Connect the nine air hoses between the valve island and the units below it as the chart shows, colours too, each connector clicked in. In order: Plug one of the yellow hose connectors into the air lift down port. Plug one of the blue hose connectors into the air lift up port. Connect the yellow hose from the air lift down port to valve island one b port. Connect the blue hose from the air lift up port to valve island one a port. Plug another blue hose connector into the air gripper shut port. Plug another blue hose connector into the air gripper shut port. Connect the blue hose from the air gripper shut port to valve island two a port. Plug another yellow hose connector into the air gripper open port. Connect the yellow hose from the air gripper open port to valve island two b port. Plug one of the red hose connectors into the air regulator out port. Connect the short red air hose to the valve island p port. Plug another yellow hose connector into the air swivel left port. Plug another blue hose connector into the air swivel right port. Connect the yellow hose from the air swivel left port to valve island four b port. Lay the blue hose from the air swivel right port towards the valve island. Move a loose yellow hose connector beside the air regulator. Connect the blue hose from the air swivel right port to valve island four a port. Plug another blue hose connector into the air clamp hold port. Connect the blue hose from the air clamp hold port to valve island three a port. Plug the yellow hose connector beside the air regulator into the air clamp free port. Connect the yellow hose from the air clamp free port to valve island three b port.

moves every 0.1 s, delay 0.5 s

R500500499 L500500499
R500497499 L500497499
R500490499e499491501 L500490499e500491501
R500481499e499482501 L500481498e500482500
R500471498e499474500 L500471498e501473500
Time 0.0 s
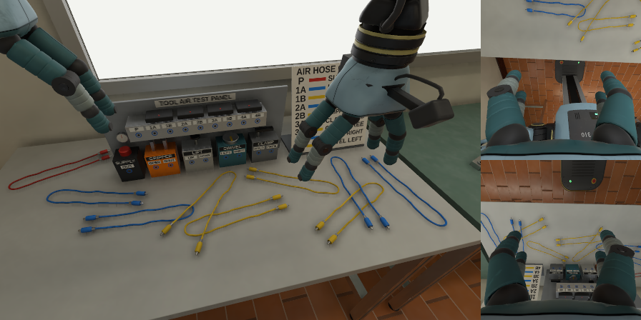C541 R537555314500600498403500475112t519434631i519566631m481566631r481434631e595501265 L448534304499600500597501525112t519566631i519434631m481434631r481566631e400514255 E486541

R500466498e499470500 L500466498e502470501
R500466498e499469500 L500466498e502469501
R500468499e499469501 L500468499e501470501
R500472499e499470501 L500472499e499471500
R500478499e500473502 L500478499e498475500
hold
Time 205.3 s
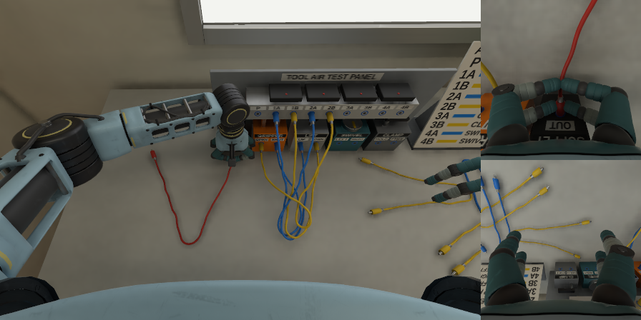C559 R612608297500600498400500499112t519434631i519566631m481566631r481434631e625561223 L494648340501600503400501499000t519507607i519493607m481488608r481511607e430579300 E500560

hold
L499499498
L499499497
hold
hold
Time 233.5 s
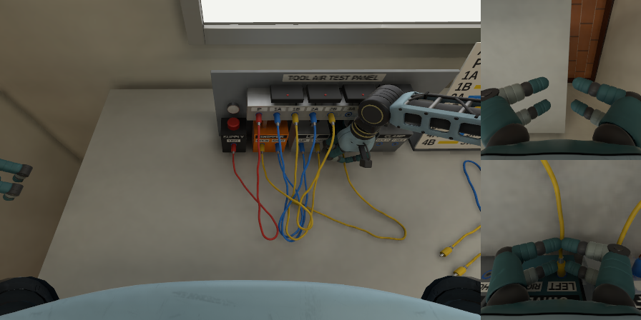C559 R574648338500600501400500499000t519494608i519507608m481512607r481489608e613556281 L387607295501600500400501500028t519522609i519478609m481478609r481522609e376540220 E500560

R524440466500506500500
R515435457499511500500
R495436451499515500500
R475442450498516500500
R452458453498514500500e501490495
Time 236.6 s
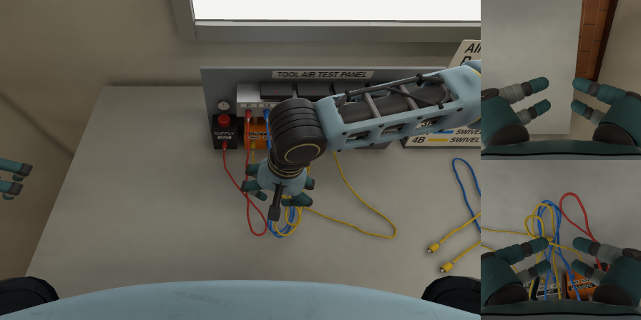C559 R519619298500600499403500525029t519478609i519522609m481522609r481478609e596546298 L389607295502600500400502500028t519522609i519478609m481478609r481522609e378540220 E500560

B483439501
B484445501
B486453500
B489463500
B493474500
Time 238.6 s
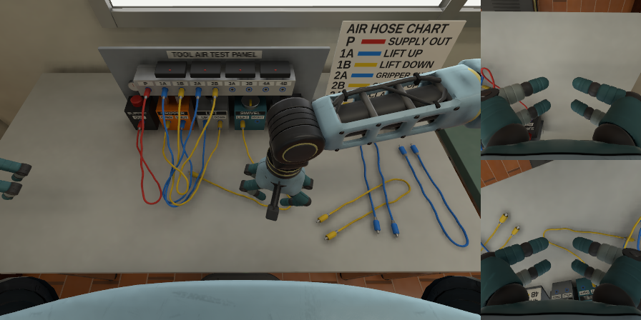C559 R518619298500600499403500525029t519478609i519522609m481522609r481478609e593546299 L387607295501600500400501500028t519522609i519478609m481478609r481522609e376540220 E500560

R460548524500505500500t500505500i500495500m500495500r500505500
R459551526500505501500t500505500i500495500m500495500r500505500
R462550524500505501500t500505500i500495500r500505500
R472546518t500505500i500495500m500495500r500505500
R483541511t500504500i500495500m500495500r500505500e475521502
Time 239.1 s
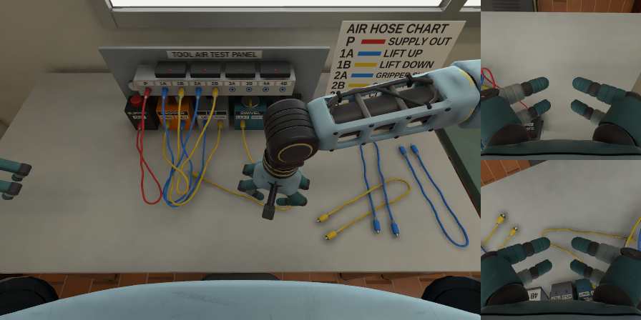C559 R516622299500600499403500526023t519481609i519519609m481520609r481481609e590548301 L387607296501600500400501500028t519522609i519478609m481478609r481522609e376540221 E500560

R491529505t500501500i500499500m500499500r500501500
Rt500503498i500495497m500496497r500504497
Rt500501500i500499500m500500501r500501500
Rt500503498i500496498m500496498r500504498
Rt500504497i500494496m500494496r500506496
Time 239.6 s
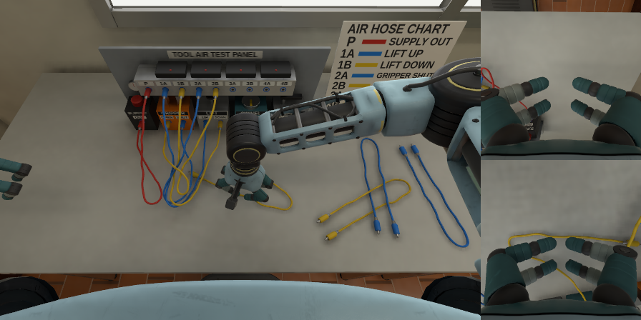C559 R502640308500600497405501532009t519488609i519513609m481514609r481487609e574559305 L388607295501600500400501500028t519522609i519478609m481478609r481522609e377540220 E500560

Rt500500501i500501501m500499501r500500501
R501501499i500502502r500498502
R501509499t500498502
R501518500
R501523500
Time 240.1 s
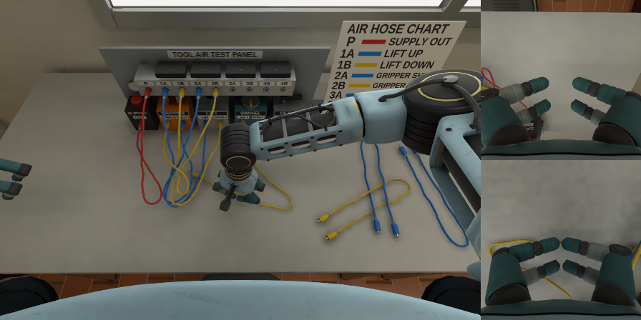C559 R499647310500600498406500533001t519491608i519509608m481510608r481491608e570563305 L388607295501600500400501500028t519522609i519478609m481478609r481522609e376540220 E500560

R501523500
R501519500
R501514499501500501500
R502509493
R504504486
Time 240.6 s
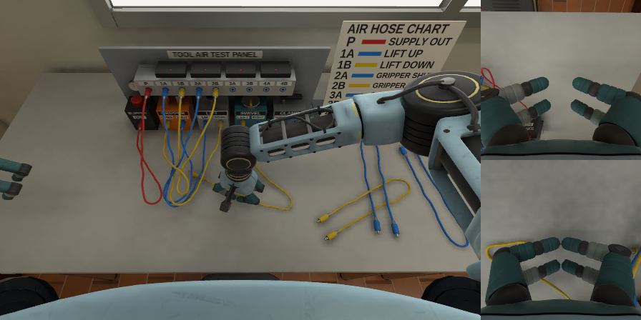C559 R499649310499600498406500533002t519491609i519509609m481509609r481491609e570564305 L388607295501600500400501500028t519522609i519478609m481478609r481522609e376540220 E500560

R506501478
R508501470
R510501465
R511500463e507500499
R511500465t500499501m500501501e505500499
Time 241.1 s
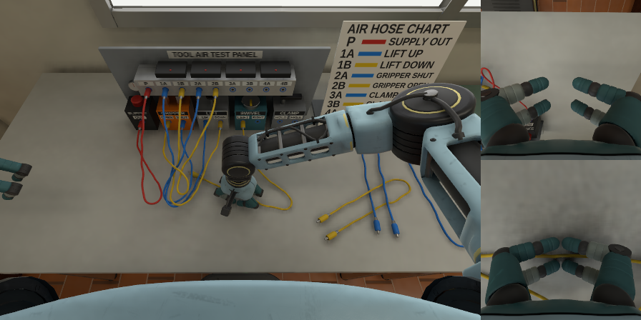C559 R499657310499600498406500533002t519491609i519509609m481509609r481491609e569568304 L388607295501600500400501500028t519522609i519478609m481478609r481522609e377540220 E500560

R510501471
R507501480i500501501r500499501
R505501488m500501501r500500501
hold
hold
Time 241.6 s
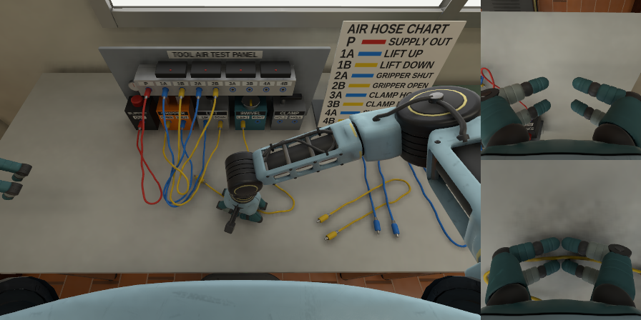C559 R501657300499600499406499533001t519491609i519509609m481509609r481491609e572568304 L388607295501600500400501500028t519522609i519478609m481478609r481522609e376540220 E500560

Rr500499501
Rm500501501
Rt500499501
R502501498m500502501
R506501494r500498501
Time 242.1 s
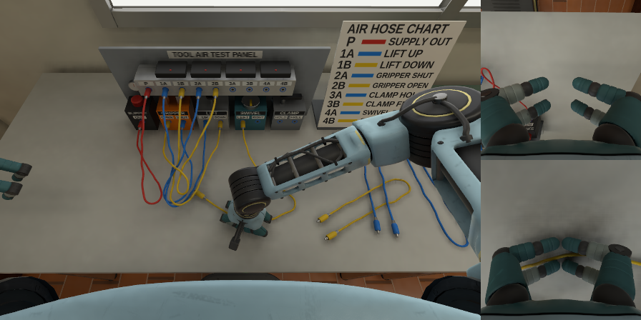C559 R504657293499600499406499533002t519491609i519509609m481509609r481491609e573568304 L388607295501600500400501500028t519522609i519478609m481478609r481522609e376540221 E500560

R511502488
R518501481m500501501
R523501475
R525501474
R524501476t500498501m500500501
R517501483
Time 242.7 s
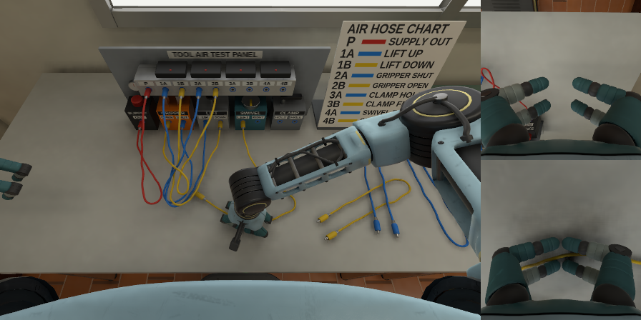C559 R504657292499600498406499533002t519491609i519509609m481510609r481491609e573568304 L388607295501600500400501500028t519522609i519478609m481478609r481522609e377540220 E500560

R511501489
Rt500499501m500500501
hold
Rm500500501
hold
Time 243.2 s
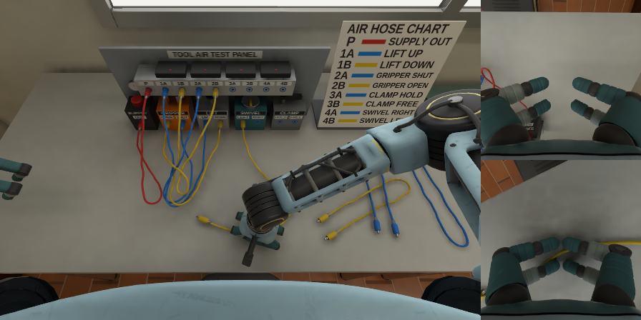C559 R511657285499600499406499533002t519491609i519509609m481510609r481491609e579568302 L388607295501600500400501500028t519522609i519478609m481478609r481522609e376540221 E500560

Rt500493501i500507501m500506501r500492501
R501500499t500486500i500516500m500515500r500484500
R501497499t500484500i500518499m500517500r500482500
R500486499500503500500t500485500i500516499m500516500r500484500
R501472499500506500500t500493500i500510499m500509500r500489500e504486502
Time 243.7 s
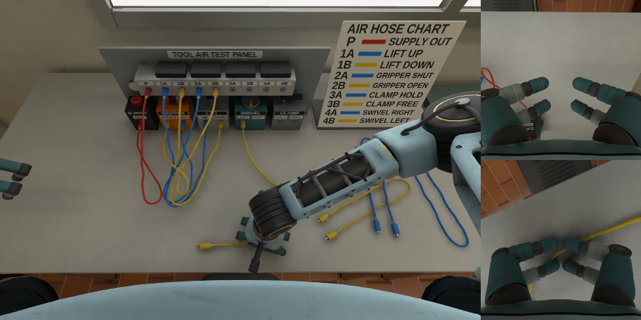C559 R514657282499600498406499533003t519490609i519509609m481510609r481491609e581569301 L388607295501600500400501500028t519522609i519478609m481478609r481522609e376540221 E500560

R505459503500515500500t500501500m500500499e512480500
R511454507500524500500t500503500i500500501m500497500r500495500e521476497
R520458512500533500500i500498501r500498500
R529467514500539500500r500502500
R537478514499543500500r500503500
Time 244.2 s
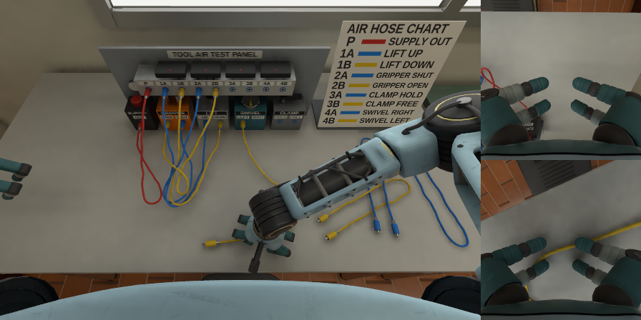C559 R514655282499600498406500534034t519475609i519525609m481525609r481475609e581568301 L388607295501600500400501500028t519522609i519478609m481478609r481522609e376540221 E500560

R542487514499545500500
R546494512499545500500i500499500
R548499510500545500500
R550502509500545499500e544495459
R551504509500544499500e541495456
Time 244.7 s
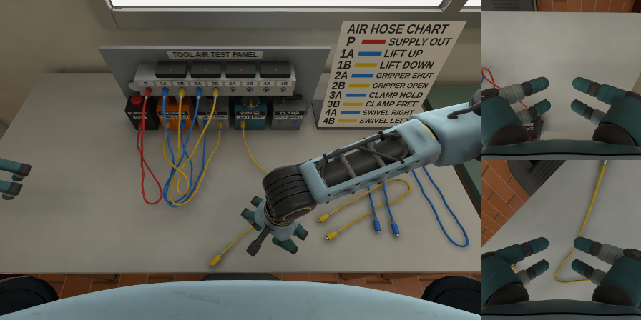C559 R519640286498600499424499564029t519478609i519523609m481523609r481475609e590561300 L388607295502600500400502500028t519522609i519478609m481478609r481522609e376540221 E500560

R553506509500544499500e538494453
R555506508500544500500e534494449
R555506506500545500500
R555505506500545500500
R554505505500544499500
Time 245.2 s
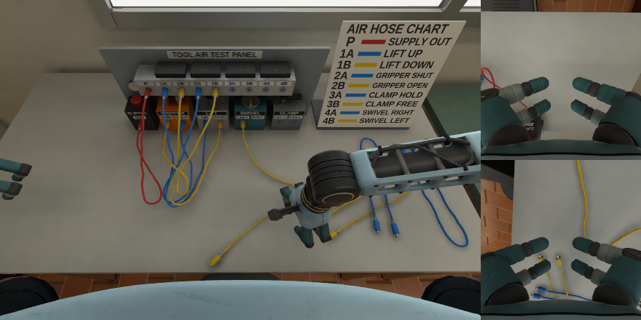C559 R536638291497600499473500596028t519478609i519522609m481522609r481478609e609559286 L387607295502600500400502500028t519522609i519478609m481478609r481522609e376540221 E500560

R553505504500544499500
R553505503500544499500
R553505502500545499500
R552505501500545499500
R551504500500544500500
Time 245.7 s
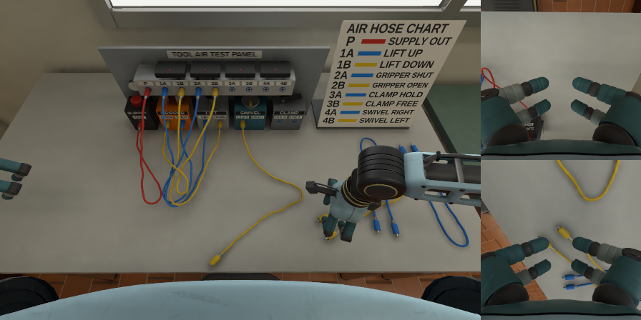C559 R557640295496600501531500595028t519478609i519522609m481522609r481478609e622556267 L387607296501600500400501500028t519522609i519478609m481478609r481522609e376540221 E500560

R550503498500544500500
R549503497500544499500
R546504497500542499500
R542506497501538499500
R534511498501531499500
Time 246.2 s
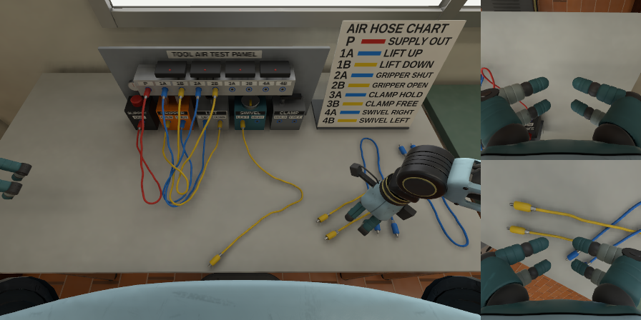C559 R577642297498600502579501561028t519478609i519522609m481522609r481478609e628554249 L387607296501600500400501500028t519522609i519478609m481478609r481522609e376540221 E500560

R526515498501523499500
R516513499500514499500
hold
R503503499500503500500
hold
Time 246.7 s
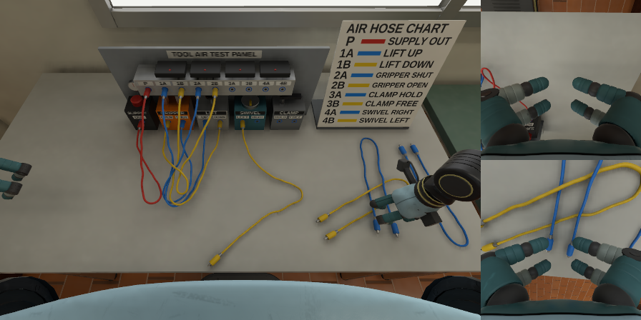C559 R595644296499600503599501510028t519478609i519522609m481522609r481478609e628552237 L387607296501600500400501500028t519522609i519478609m481478609r481522609e376540221 E500560

hold
hold
R499511499500496500500t500505500i500495500m500495500r500505500
R498521499500493500500
R498527499500493500500t500505500i500495500m500495500r500505500
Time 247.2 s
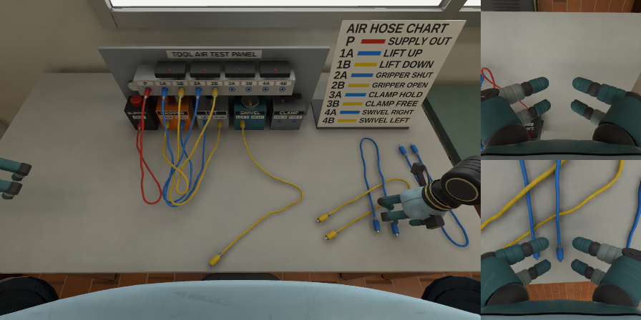C559 R600647296500600503600500494028t519478609i519522609m481522609r481478609e628552236 L387607296501600500400501500028t519522609i519478609m481478609r481522609e376540221 E500560

R499526500t500505500i500495500m500495500r500505500
R499521499t500505500i500495500m500495500r500505500
R499516499t500505500i500495500m500495500r500505500
R500511499t500505500i500495500m500495500r500505500
R500509499t500505500i500495500m500501500r500499500
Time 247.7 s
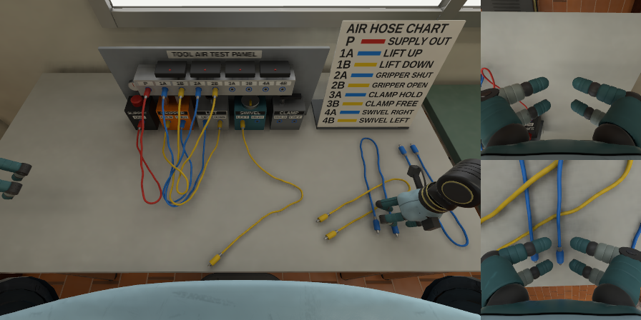C559 R600651296500600503600500498020t519482609i519518609m481519609r481482609e628552237 L387607296501600500400501500028t519522609i519478609m481478609r481522609e376540221 E500560

R501509499t500505501i500496501m500501501
Rt500504501i500496501r500498501
Rt500500501i500500501m500502502
R501507499t500502498i500495497m500495498r500505498
R501504499t500506495i500490493m500490494r500511494
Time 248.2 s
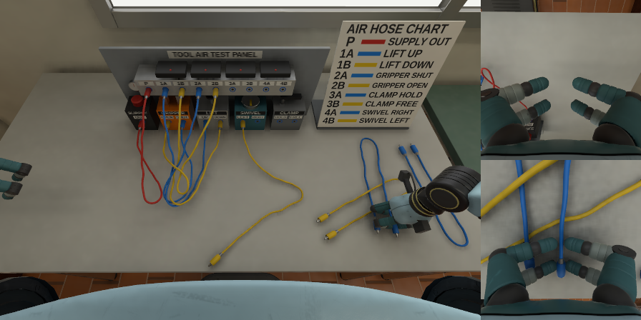C559 R600657296500600503600500501006t519489609i519511608m481513608r481487608e629554243 L388607296502600500400502500028t519522609i519478609m481478609r481522609e377540221 E500560

R501499499t500509493i500486489m500486491r500514491
R501492499
R501484499i500487491
R500475499t500508494
R500470499
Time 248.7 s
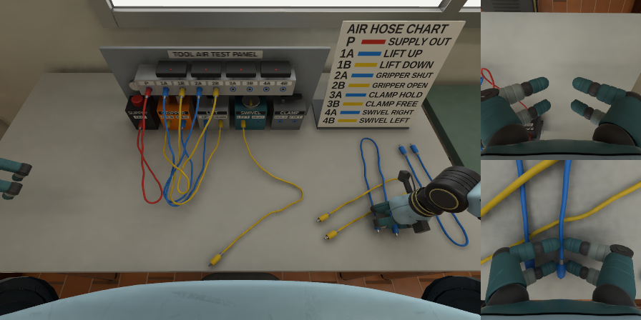C559 R600657296500600503600500501002t519492607i519510607m481513607r481487607e629554243 L388607296502600500400502500028t519522609i519478609m481478609r481522609e377540221 E500560

R499470499i500487490e499497482
R500474500e498499484
R500482500
hold
hold
